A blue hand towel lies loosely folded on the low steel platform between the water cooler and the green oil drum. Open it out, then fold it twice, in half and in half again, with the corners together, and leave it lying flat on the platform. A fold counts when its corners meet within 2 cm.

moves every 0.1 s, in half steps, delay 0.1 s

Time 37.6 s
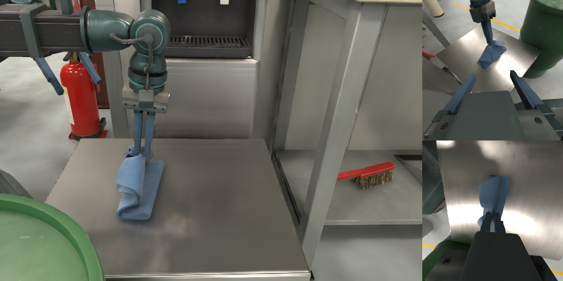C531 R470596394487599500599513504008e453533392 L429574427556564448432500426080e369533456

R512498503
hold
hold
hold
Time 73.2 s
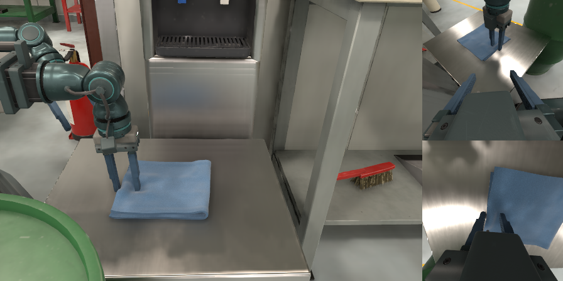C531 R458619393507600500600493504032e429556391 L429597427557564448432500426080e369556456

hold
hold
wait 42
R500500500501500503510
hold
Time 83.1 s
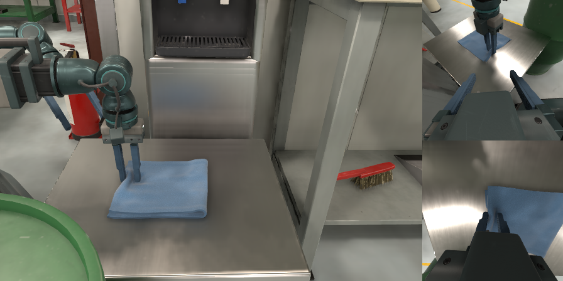C531 R458619401503600500600497504021e432556397 L429596427557564448432500426080e369556456

hold
hold
R498498499
R498498499501500503504
hold
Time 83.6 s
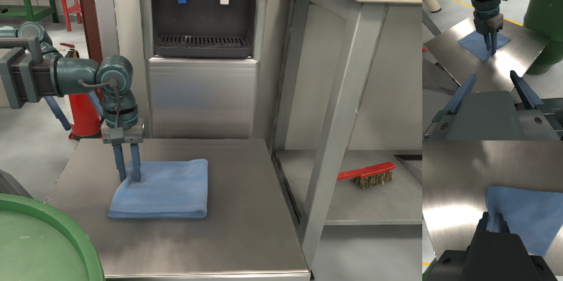C531 R458619401502600500600498504021e432556397 L429596427557564448432500426080e369556456

hold
hold
R500498500500500500497
hold
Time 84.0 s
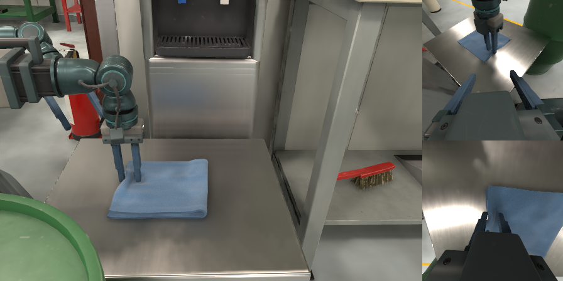C531 R458619401503600501600497504025e432556397 L429596427557564448432500426080e369556456

hold
R500498500499500502514
R498498499499500502511
hold
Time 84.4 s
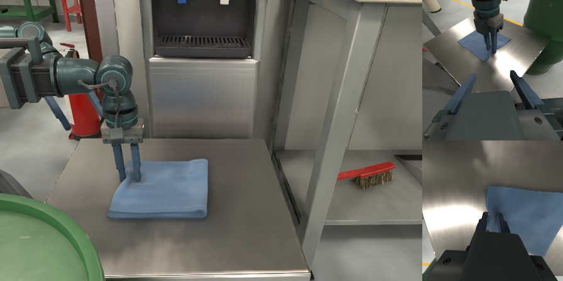C531 R458619401503600500600497504022e432556397 L429596427557564448432500426080e369556456

hold
hold
hold
hold
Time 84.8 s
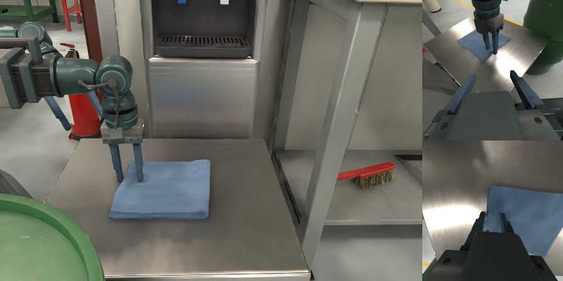C531 R458619401503600500600497504033e432556397 L429596427557564448432500426080e369556456

hold
R497498501501500503509
hold
hold
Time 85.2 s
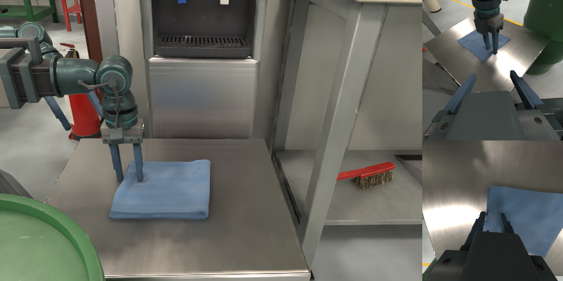C531 R458619401502600501600498504039e432556397 L429596427557564448432500426080e369556456

hold
hold
hold
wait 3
R502496501 L500496500
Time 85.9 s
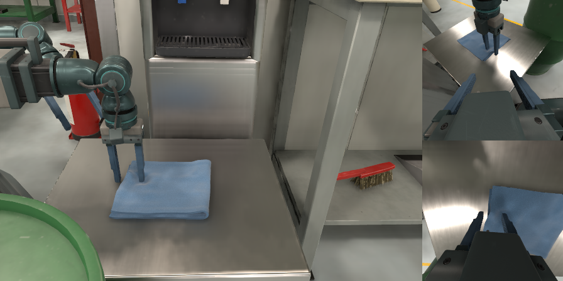C531 R458619401502600501600498504042e432556397 L429596427557564448432500426080e369556456

hold
R500496500
hold
hold
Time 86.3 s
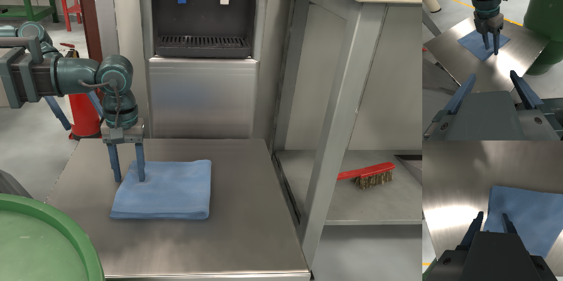C531 R458619401502600501600498504042e432556397 L429596427556564448432500426080e369556456

R500498500500500504500
R500498500499500506500
R500498500499500509500
R500496500500500512500
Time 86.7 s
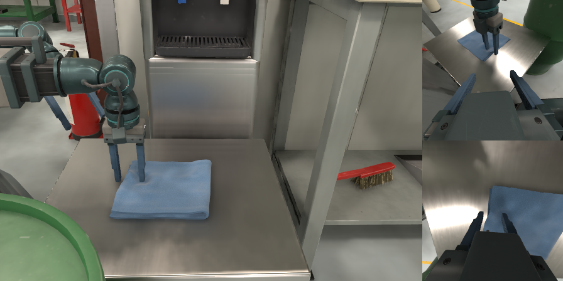C531 R458618401498600500600502504042e434556397 L429596427556564448432500426080e369556456

R500496500500500512500
R500496500498500511500
hold
hold
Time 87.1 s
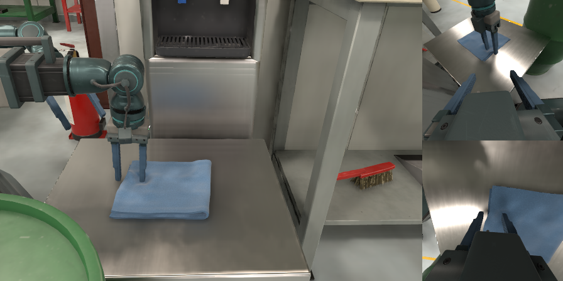C531 R458618401493600500600507504042e438555398 L429596427557564448432500426080e369555456

hold
R500498500501500503496
hold
hold
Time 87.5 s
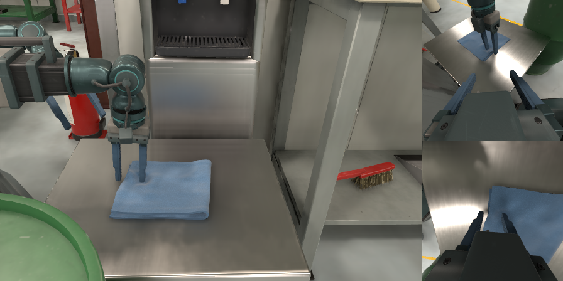C531 R458618401493600500600507504042e438556398 L429596427557564448432500426080e369556456

L500498500
R498498499499500502497
R497498501499500502496
hold
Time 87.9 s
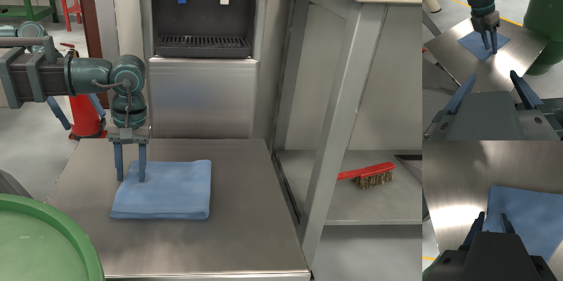C531 R458618401494600500600506504034e438556398 L429596427557564448432500426080e369556456

R496498500500500504497
hold
R496498500500500504497
hold
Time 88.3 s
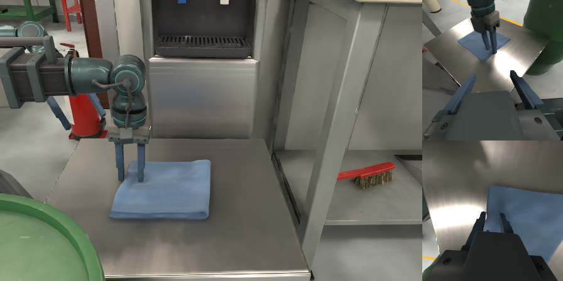C531 R458618401493600500600507504029e438556398 L429596427557564448432500426080e369556456

hold
R497498501501500503497
hold
hold
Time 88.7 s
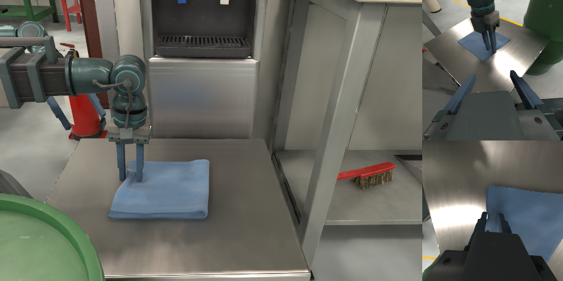C531 R458618401493600500600507504026e438556398 L429596427557564448432500426080e369556456

hold
R496498500499500502497
hold
R497498501499500502497
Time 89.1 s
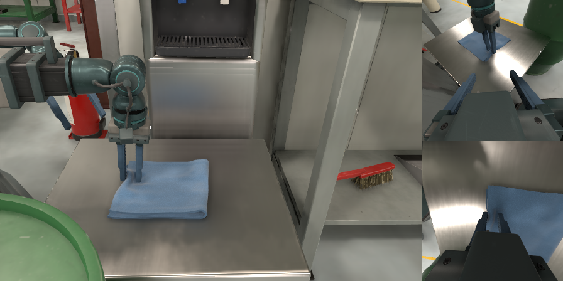C531 R458618401493600500600507504020e438556398 L429596427557564448432500426080e369556456

hold
hold
hold
hold
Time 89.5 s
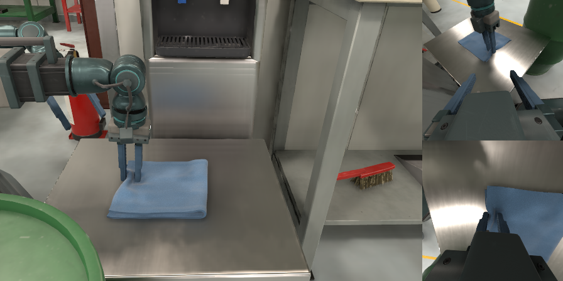C531 R458618401493600500600507504020e438556398 L429596427557564448432500426080e369556456

hold
R497496501500500504510
R496496502500500507518
R498496503500500507500
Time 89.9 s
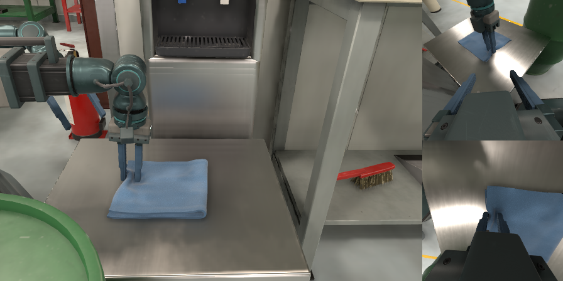C531 R458618401490599500599510504020e439555398 L429596427556564448432500426080e369555456

R498496503499500509525
R498496503499500509500
R501496503500500507500
R501498503
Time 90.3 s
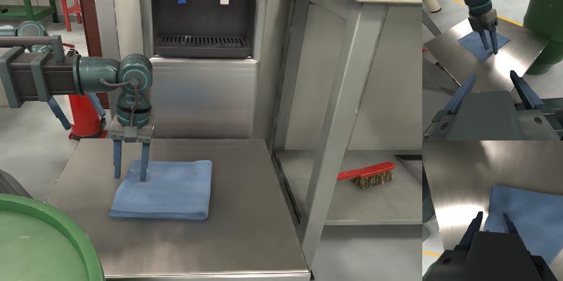C531 R458618401486599500599514504045e442555398 L429596427556564448432500426080e369555456

hold
hold
L500500500
R499502502 L500502500
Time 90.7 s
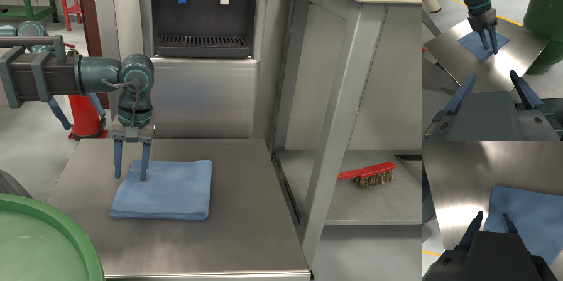C531 R458618401486599500599514504045e442555398 L429596427556564448432500426080e369555456

hold
hold
hold
R499500502500500504497
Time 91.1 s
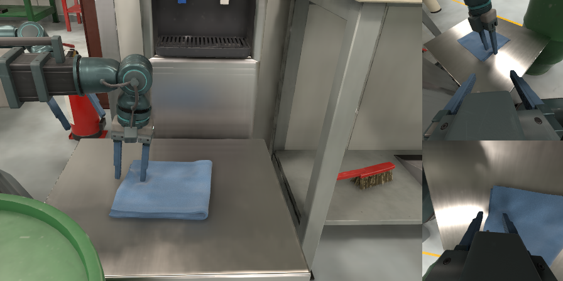C531 R458618401487599500599513504044e442556398 L429596427557564448432500426080e369556456

hold
hold
R499500502500498507497
R497498501500498507497
